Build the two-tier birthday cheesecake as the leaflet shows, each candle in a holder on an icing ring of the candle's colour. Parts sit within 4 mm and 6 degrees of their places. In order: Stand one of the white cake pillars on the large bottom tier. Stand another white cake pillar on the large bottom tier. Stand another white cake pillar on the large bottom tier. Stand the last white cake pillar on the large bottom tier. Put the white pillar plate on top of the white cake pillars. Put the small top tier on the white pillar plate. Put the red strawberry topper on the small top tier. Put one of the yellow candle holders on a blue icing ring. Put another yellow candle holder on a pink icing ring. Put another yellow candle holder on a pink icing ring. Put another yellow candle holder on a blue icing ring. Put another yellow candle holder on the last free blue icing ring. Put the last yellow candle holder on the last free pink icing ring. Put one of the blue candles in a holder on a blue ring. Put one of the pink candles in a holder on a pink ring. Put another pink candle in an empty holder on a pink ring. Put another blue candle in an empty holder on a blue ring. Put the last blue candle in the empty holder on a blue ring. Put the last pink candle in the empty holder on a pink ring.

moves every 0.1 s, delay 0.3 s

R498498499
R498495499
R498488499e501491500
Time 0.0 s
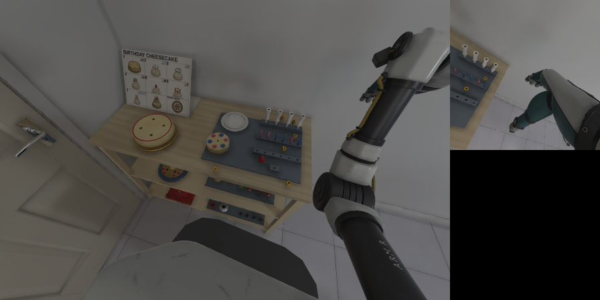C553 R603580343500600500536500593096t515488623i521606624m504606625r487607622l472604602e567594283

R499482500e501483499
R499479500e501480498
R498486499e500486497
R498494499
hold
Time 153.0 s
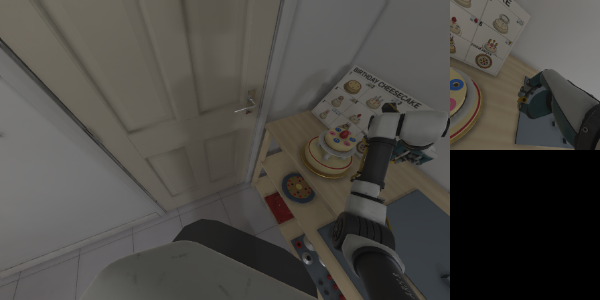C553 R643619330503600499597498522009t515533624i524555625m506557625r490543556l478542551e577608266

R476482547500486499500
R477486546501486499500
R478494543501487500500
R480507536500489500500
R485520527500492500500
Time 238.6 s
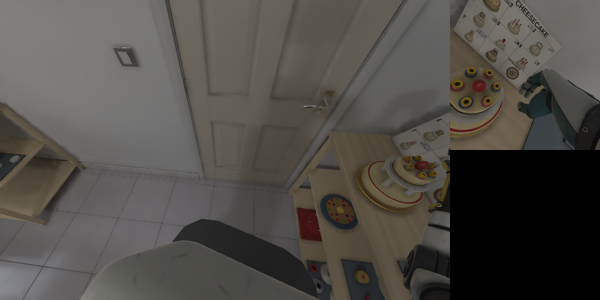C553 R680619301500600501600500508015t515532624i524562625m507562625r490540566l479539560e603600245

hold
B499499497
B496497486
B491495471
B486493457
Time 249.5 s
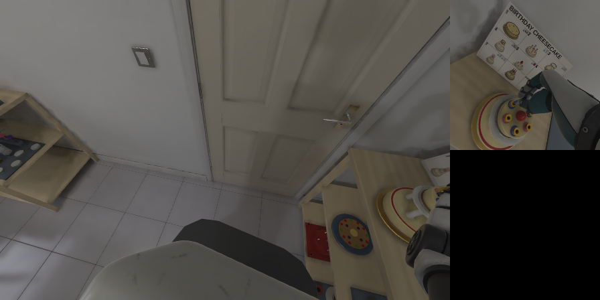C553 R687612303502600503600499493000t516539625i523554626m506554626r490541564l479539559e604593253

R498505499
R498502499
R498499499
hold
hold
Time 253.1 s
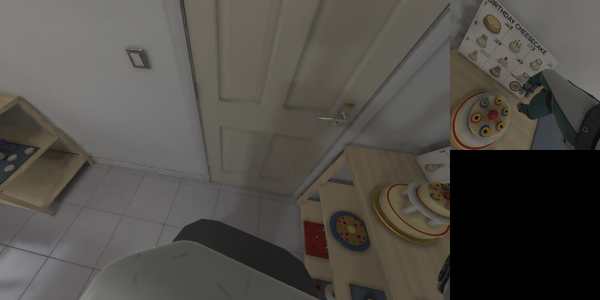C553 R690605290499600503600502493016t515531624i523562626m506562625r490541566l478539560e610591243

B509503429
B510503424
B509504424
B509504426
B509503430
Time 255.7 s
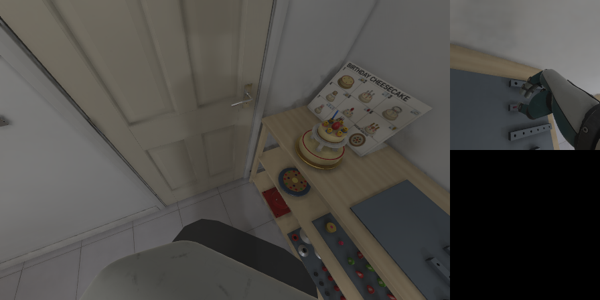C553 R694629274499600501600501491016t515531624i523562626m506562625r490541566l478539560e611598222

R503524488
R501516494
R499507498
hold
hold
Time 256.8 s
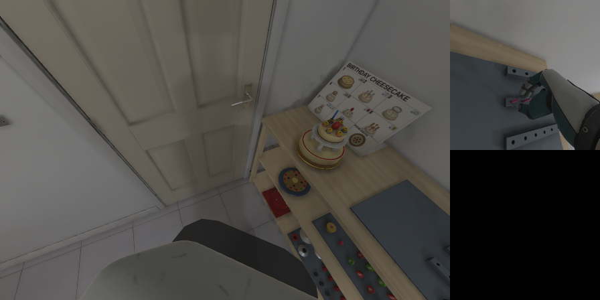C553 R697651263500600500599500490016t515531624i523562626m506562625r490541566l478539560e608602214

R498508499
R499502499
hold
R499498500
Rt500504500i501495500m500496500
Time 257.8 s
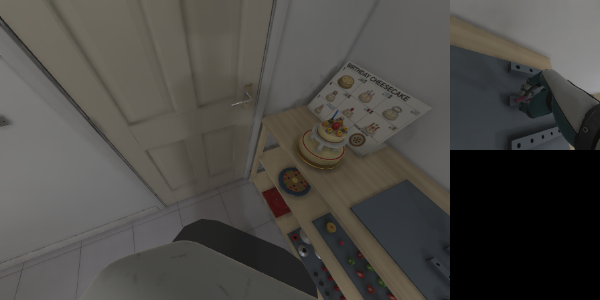C553 R697658263500600500599500490009t515534624i524558626m506559625r490541566l478539560e606604217

Rt500504500m500495500
hold
R498497500t500500499m500500499
R498492500m500501499r500500499l500500499
R498485500
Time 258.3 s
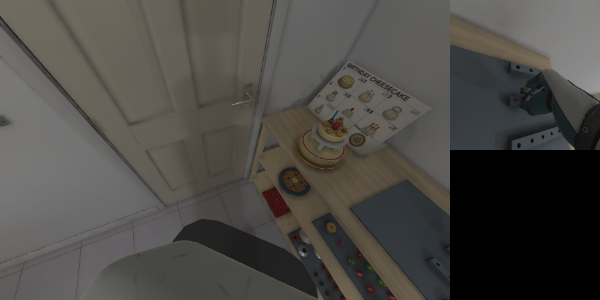C553 R697658263500600500599500490000t515538625i524551625m506552626r490541566l478539560e606604217

R498475501500499500500
R496468504500498500500r500500499
R492470508499497500500
R489478511499496500500l501501499
R492488508500497500500
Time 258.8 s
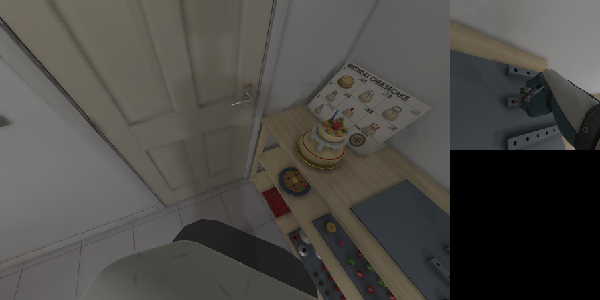C553 R696651263500600500600500491000t515537624i524551625m506553625r490540565l478539559e607602215

hold
hold
hold
R498498500
R497498501500499500500
R495497504500498500500
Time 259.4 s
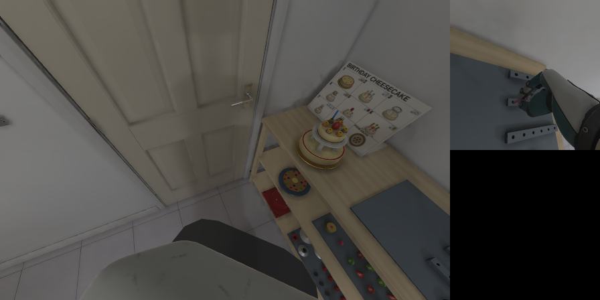C553 R694644267500600500600500495000t515537624i524551625m506553625r490541564l479540558e609600212

R492494510500496500500
R485491520500492500500
R478487529500488499500
R471484537500485499500
R467482541501483499500
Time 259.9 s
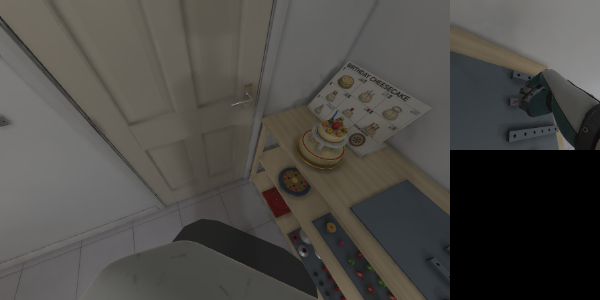C553 R692642270500600500600500499000t515537624i524551625m506553625r490541564l479540558e609600212

R466481543501481500500
R467481542500481500500
R467481543500481500500
R467481543501482500500
R467481543501482500500
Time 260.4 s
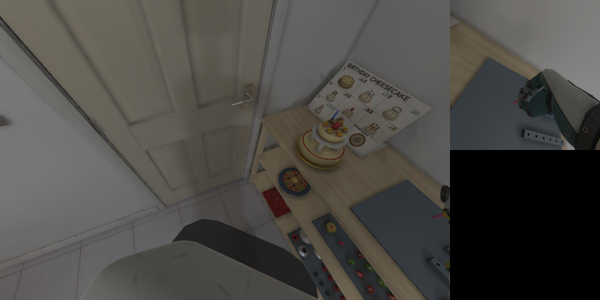C553 R677635289501600501596499528000t515537624i524551625m506553625r490541564l479540558e605605217

R465481544501482499500
R465481543501482499500
R466482542501482500500
R467481542500481500500
R468481543500481499500
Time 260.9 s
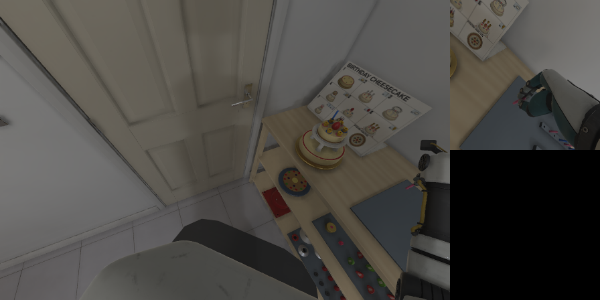C553 R660626311502600502582497557000t515537624i524551625m506553625r490541564l479540558e598610233

R469481542501482499500
R469482541501482500500
R469483541501482500500
R468482542501482499500
R467482543501482499500
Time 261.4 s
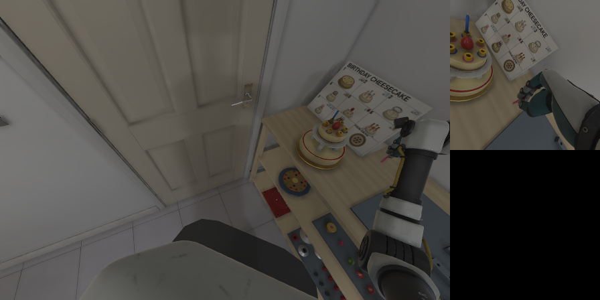C553 R644617333502600503558496581000t515537624i524551625m506553625r490541564l479540558e589609253

R466481543501482499500
R465481543501482500500
R465482541501482500500
R466486540501482499500
R469491538501483499500
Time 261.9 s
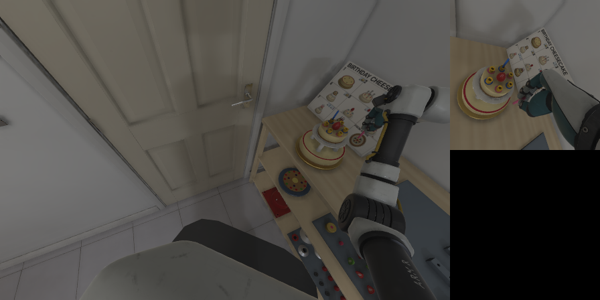C553 R627609356502600504529495596000t515537624i524551625m506553625r490541564l479540558e581600272

R474503533501486499500
R481514526501489500500
R488519516501493500500
R494515507
R497509502
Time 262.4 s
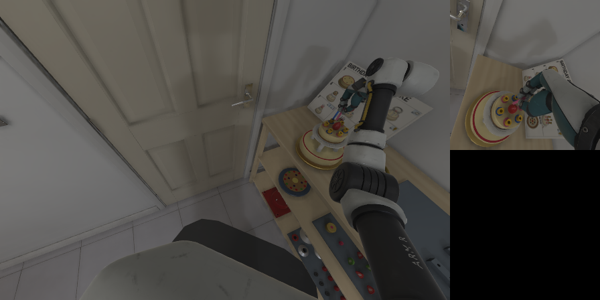C553 R612606375501600505500495600000t516537624i524551625m506553625r490541564l479540558e574586285

R498502500500500500500
hold
hold
hold
R499500498502500500500
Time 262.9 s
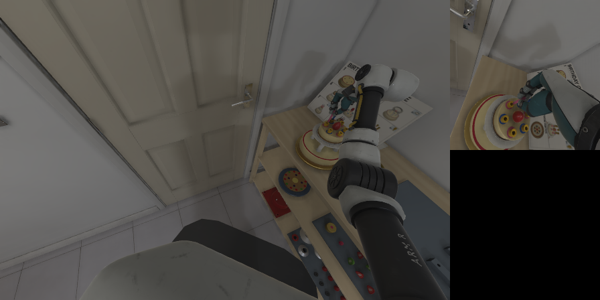C553 R610612379501600506496494600000t516537624i524551625m506553625r490541564l479540558e572584287

R499502497503500500500
R499504498
R498505499501500500500
R498505499
R498506499
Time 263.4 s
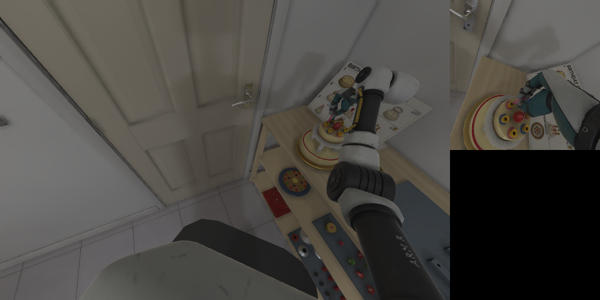C553 R610613378501600508496492600000t515537624i524551625m506553625r490541564l479540558e572586286

hold
R499501499
hold
hold
hold
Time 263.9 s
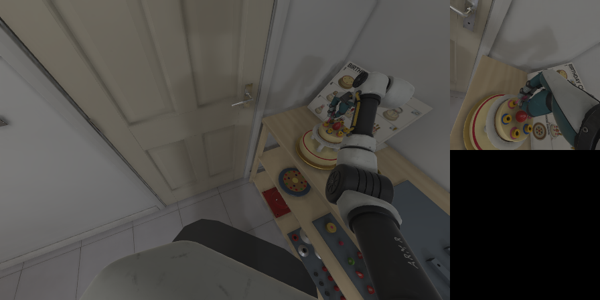C553 R610616379500600509496491600000t515537624i524551625m506553625r490541564l479540558e572587285

hold
R499493499
R499489499
R499490499
R498495499
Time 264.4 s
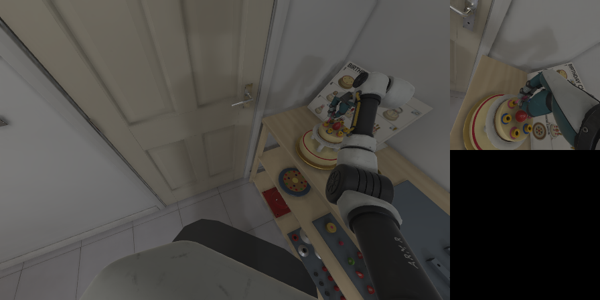C553 R610616378500600509496491600000t515537624i524551625m506553625r490541564l479540558e572587285

hold
hold
R498500500499500503500
R498502499497500505500t500501500
R499503499498500504500
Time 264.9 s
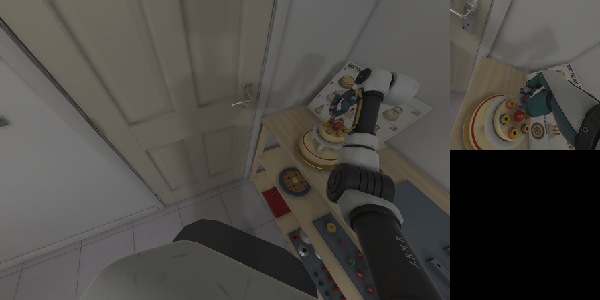C553 R610614378500600509496491600000t515537624i524551625m506553625r490541564l479540558e572587285

R499505499
R499505499
R498505499
hold
R498500499
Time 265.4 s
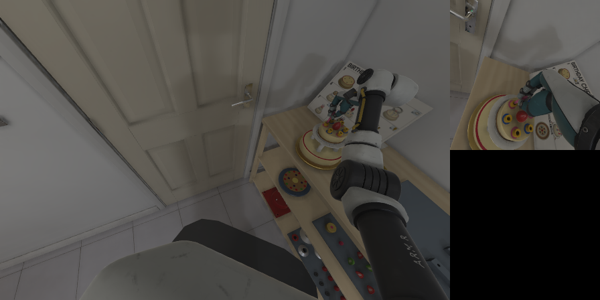C553 R610616378495600506496494600000t515538624i524551625m506553625r490541564l479540558e574584286

hold
hold
hold
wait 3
R499501498500500498500
R499503498500500497500
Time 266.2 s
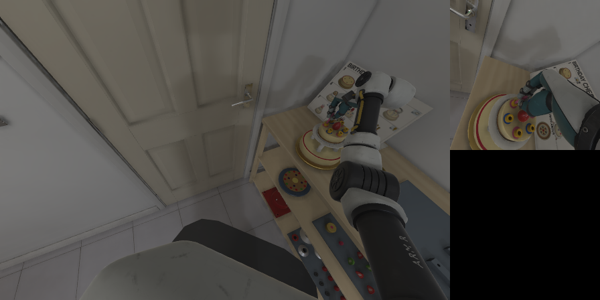C553 R610617378495600506496494600000t516538624i524551625m506553625r490541564l479540558e574585285

R498503499
R498501500500500499500t500499500i500501500
R498501499
R498502499m500501500
R498502499t500497500i500503500m500504500
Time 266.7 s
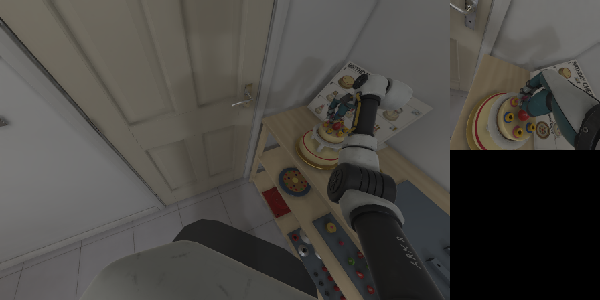C553 R610619378498600506496494600000t516538624i524551625m506553625r490541564l479540558e573587285

Rt500494500i500510500m500508500
Rt500495500m500508500r500500501l500500501
R499495499t500498500
R498490499
R498483499t500500501r500500501l500499501
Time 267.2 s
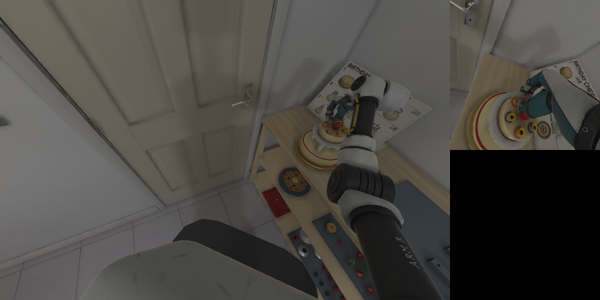C553 R610621378498600506496494600009t515533624i524557625m506558625r490541564l479540558e573587285

R498473498i500501500
R500465497500501500500
R503468494500502500500
R504476491499503500500
R503487493
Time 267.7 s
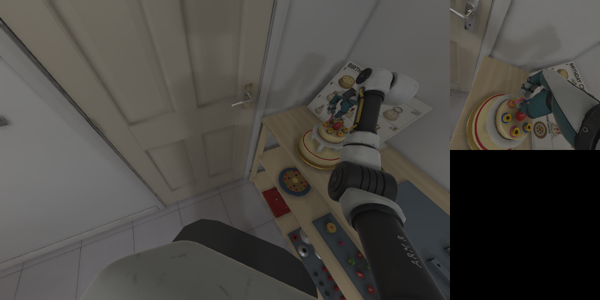C553 R610613378498600506496494600015t515532625i524562625m506562625r490540566l479539560e573586286

hold
hold
hold
R502500494500502500500
R506502488500505500500
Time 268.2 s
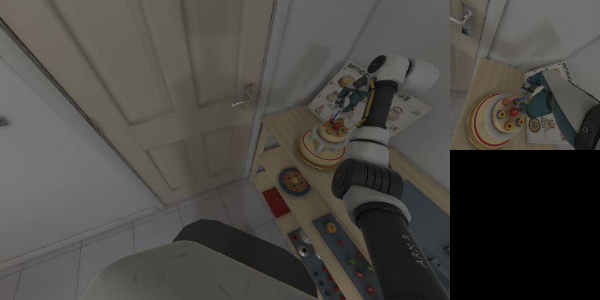C553 R612605376498600505499495600016t515532625i524562625m506562625r490540566l479539560e574583286

R513505477500509500500
R519508469500513500500
R525511461500516500500
R529513455499519500500
R531514452499519501500
R531514452499519501500
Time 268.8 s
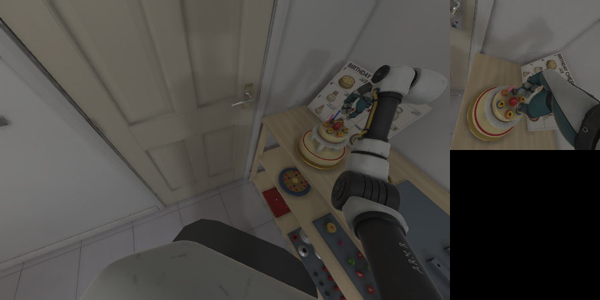C553 R618607368499600506511494599016t515532625i524562625m506562625r490540566l479539560e576592280

R531513455499519500500
R531513457499519500500
R531513456499519500500
R532514455499519501500
R532515454499519501500
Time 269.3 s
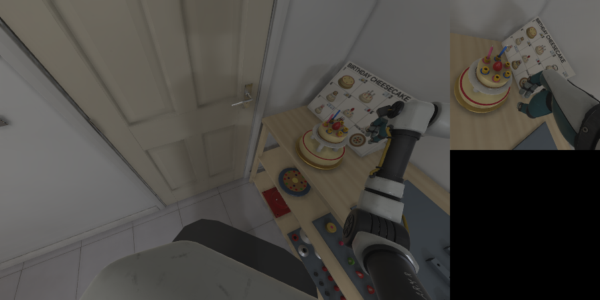C553 R634615344500600505544495590016t515532625i524562625m506562625r490540566l479539560e584606263

R532515453499519500500
R530513454499519500500
R530512454499520500500
R531512455499520500500
R532513455499519500500
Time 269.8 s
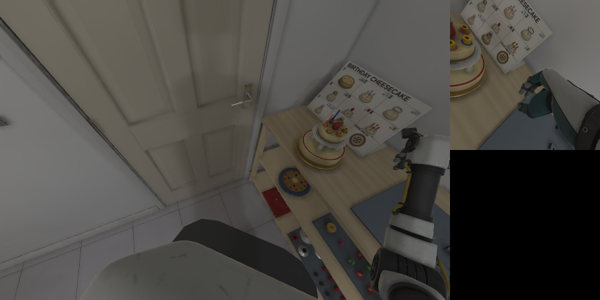C553 R651623321500600504571497570016t515532625i524562625m506562625r490540566l479539560e594611242

R531513454499519500500
R530513454499519500500
R530513454499519500500
R530513454499519500500
R530512454499519500500
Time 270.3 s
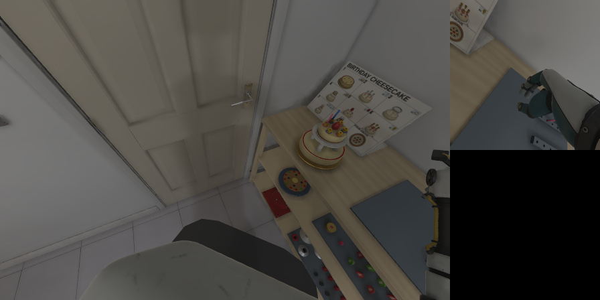C553 R668631298501600503591498541016t515532625i524562625m506562625r490540566l479539560e603608222

R531513453499519500500
R532513455499519500500
R530513457500519500500
R528514461500517500500
R524515465499515500500
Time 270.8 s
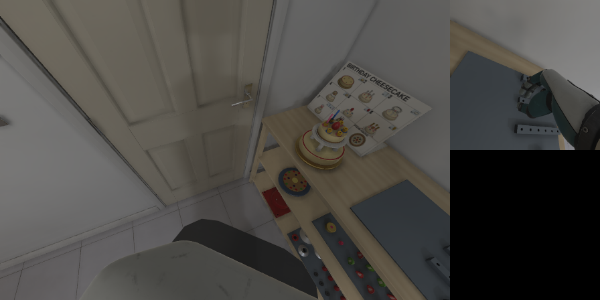C553 R685639274501600501600499508016t515532625i524562625m506562625r490540566l479539560e609600209

R516515476499510500500
R507514488499506500500
R501508495
hold
hold
